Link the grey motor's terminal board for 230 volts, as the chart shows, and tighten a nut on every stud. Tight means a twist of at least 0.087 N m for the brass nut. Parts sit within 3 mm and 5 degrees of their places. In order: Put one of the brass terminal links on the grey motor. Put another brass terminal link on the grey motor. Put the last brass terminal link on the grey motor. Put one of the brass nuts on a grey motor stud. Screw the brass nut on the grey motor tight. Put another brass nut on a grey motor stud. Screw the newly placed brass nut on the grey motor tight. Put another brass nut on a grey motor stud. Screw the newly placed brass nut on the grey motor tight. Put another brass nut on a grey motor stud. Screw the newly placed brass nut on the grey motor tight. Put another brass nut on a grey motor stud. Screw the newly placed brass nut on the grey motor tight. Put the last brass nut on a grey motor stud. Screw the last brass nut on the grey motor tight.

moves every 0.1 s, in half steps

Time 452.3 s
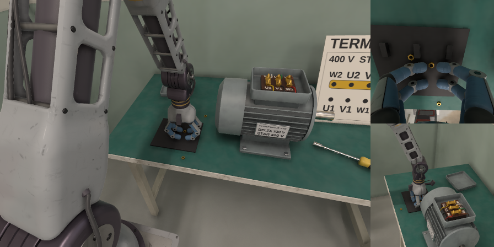C542 R490631377500600500598500480016t519484631i518516630m482516630r482484631e473486333

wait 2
R500502500
R500502500500502500500
R500502500
R500502500
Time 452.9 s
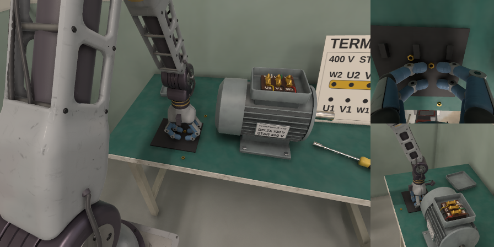C542 R490631377500600500598500479016t519484631i518516630m482516630r482484631e473486334

R500504500
hold
R500502500
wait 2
Rt500502500i500499500m500499500r500502500
R500502500t500505500i500495500m500495500r500505500
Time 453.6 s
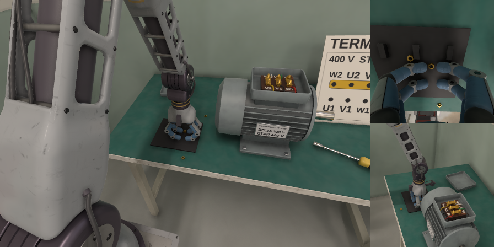C542 R490632377500600500598500479015t519484630i518516630m482516630r482484630e473486334

Rt500505500
R500502500t500504500i500495500m500495500r500505500
Rt500503500i500496500m500495500r500505500
Rt500498500i500501500m500496500r500505500
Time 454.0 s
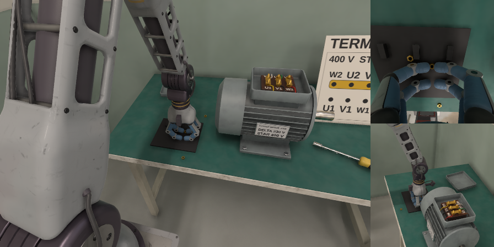C542 R490632377500600500598500479006t519489630i518511630m482510630r482490630e473487334

Ri500501500m500495500r500505500
Rt499500500i500499500m500499500r500501500
Rt500503499i500496498m500498498r500502498
Rt500505498i500494497m500496497r500504497
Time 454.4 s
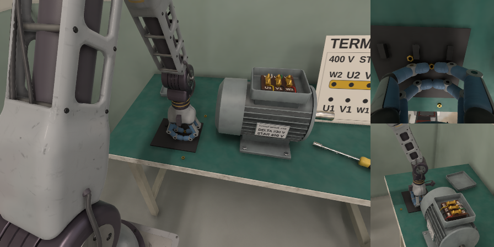C542 R490632377500600500598500479006t518489630i518511630m482507630r482493630e473487334

hold
R500502500t500503499i500495498
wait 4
R500496500
R500492500
R500488500
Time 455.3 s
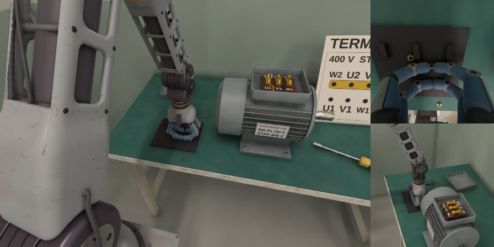C542 R490631377500600500598500479005t519489630i518510630m482506629r482494629e473486333

R500484500
R500482500
R500482500
R501482498
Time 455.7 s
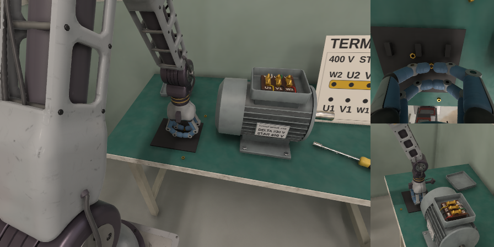C542 R489628377500600500598500479004t519489630i518510630m482506629r482494629e472484331

R501484498
R500490500
hold
R500500500t500504498
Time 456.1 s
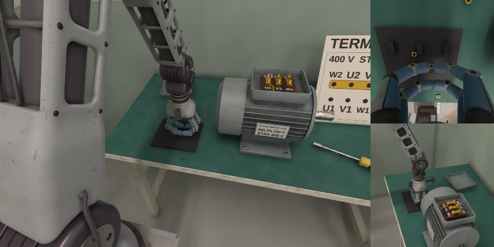C542 R490625377500600500598500479004t519489630i518509630m482506629r482494629e471483329

hold
hold
R500496500
R500492500500498500500
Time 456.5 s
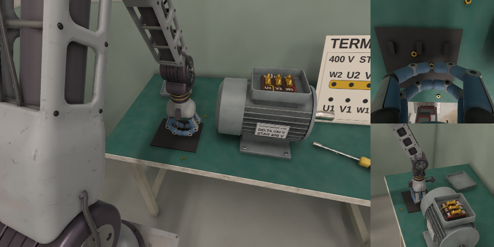C542 R490625376500600500598500479004t519490630i518510630m482506629r482494629e471483329

R499486502
R499482502500498500500
R500478500
R500476500500498500500
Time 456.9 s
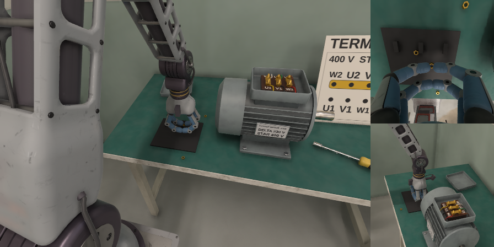C542 R489621377500600500598500481004t519490630i518510630m482506629r482494629e470481326

R500470500500496500500
R500468500500496500500
R501466498500496500500
R503468499500496500500
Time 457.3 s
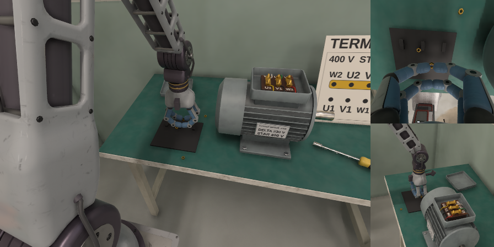C542 R490615377500600500599500484004t519490630i518510630m482506629r482494629e468478322

R502466501500496500500
R502466501500496500500
R502464501500496500500
R504466502500496500500
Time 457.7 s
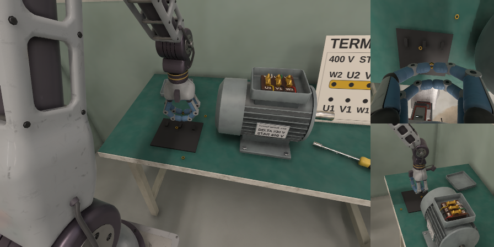C542 R490607377500600500599500487004t519490630i518510630m482506629r482494629e467475317

R504466502500496500500
R504466500500496500500
R505466498500496500500
R505466498
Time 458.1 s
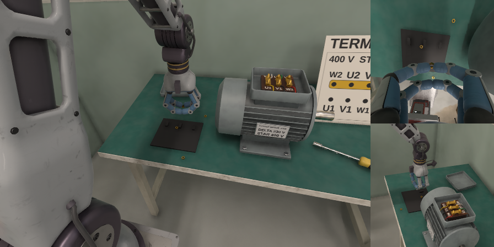C542 R491600377500600501599500490004t519490630i518510630m482506629r482494629e465473312

R504466500500496500500
R504466500
R506466501499496502500
R508466502500496500500
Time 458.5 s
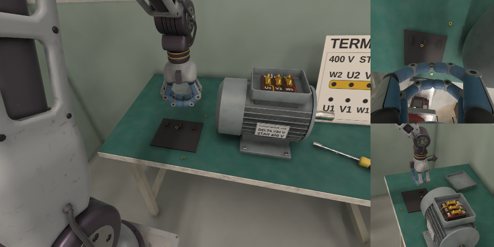C542 R492592377500600501600501492004t519490630i518510630m482506629r482494629e464471308

R509466500498496499500
R508466498498496499500i501496499
R511468501500496500500
R513468500500496500500
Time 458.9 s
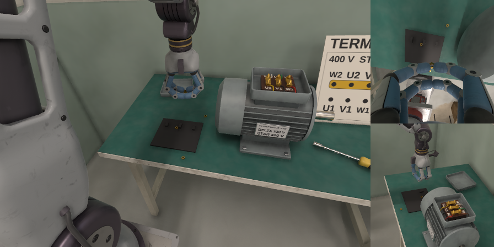C542 R494585377500600500600500495004t519490630i518510631m482506629r482494629e463470304

R514470499500496500500t500504498i501495498m500496499r500504499
R517470498500496500500
R520472497500496500500
R522474498500496500500i501494497r500504498
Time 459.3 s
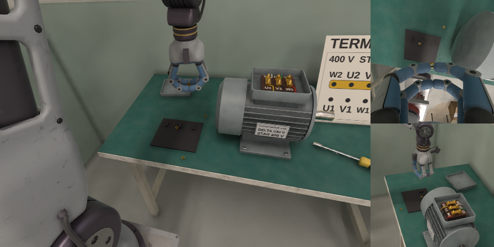C542 R498579376500600500600500498004t519491630i518510631m482506630r482494630e463469302

R524474497500496500500
R526476498500496500500
R526478498500496500500
R527480496
